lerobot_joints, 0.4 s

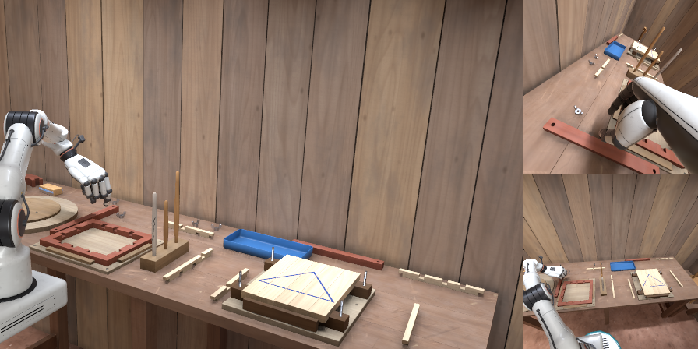R joints -34 53 57 -70 103 106, 724 254 95, 23 -2 -97, -2 -100 2, 23, tips 21 36 177, 22 97 178, 9 62 106, -14 57 93, -31 55 84. Torso joints 530. Base. Camera -838 -1119 790, 88 39 -27, 42 -90 6
{"j1.pos": -33.7, "j2.pos": 53.4, "j3.pos": 57.0, "j4.pos": -69.7, "j5.pos": 103.3, "j6.pos": 105.5, "grip.pos": 17, "thumb_x.pos": 21.3, "thumb_y.pos": 35.5, "thumb_z.pos": 177.2, "index_x.pos": 21.7, "index_y.pos": 96.7, "index_z.pos": 178.4, "middle_x.pos": 8.9, "middle_y.pos": 62.0, "middle_z.pos": 105.8, "ring_x.pos": -14.1, "ring_y.pos": 57.5, "ring_z.pos": 93.4, "little_x.pos": -30.6, "little_y.pos": 55.5, "little_z.pos": 84.5, "t1.pos": 530.0, "forward.pos": 0.0, "left.pos": 0.0, "turn_left.pos": 0.0}

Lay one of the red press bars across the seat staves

{"j1.pos": -37.0, "j2.pos": 57.9, "j3.pos": 52.5, "j4.pos": -69.3, "j5.pos": 104.5, "j6.pos": 107.6, "grip.pos": 16, "thumb_x.pos": 21.2, "thumb_y.pos": 35.5, "thumb_z.pos": 177.2, "index_x.pos": 21.5, "index_y.pos": 96.9, "index_z.pos": 178.4, "middle_x.pos": 8.8, "middle_y.pos": 61.5, "middle_z.pos": 105.9, "ring_x.pos": -14.1, "ring_y.pos": 57.5, "ring_z.pos": 93.5, "little_x.pos": -30.4, "little_y.pos": 55.5, "little_z.pos": 84.5, "t1.pos": 530.1, "forward.pos": 0.0, "left.pos": 0.0, "turn_left.pos": 0.0}
